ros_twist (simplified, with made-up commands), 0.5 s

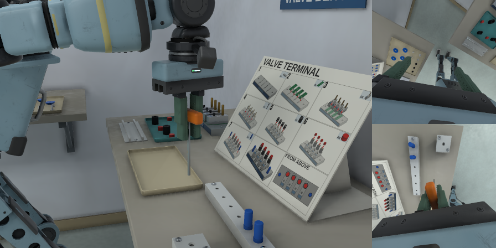R 231 -669 187, 0 -1 -100, -100 -3 0, 15. L 330 279 391, 0 0 -100, 0 -100 0, 110. Base. Camera -84 -1206 381, 48 83 -28, 87 -50 -1

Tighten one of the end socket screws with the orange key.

right_twist: {linear: {x: 0.139, y: 0.249, z: 0.002}, angular: {x: 0.00, y: 0.00, z: 0.70}}
right_gripper: {position: 0.000}
left_twist: {linear: {x: 0.000, y: 0.000, z: 0.000}, angular: {x: 0.00, y: 0.00, z: 0.00}}
left_gripper: {position: 0.110}
cmd_vel: {linear: {x: 0.000, y: 0.000}, angular: {z: 0.000}}
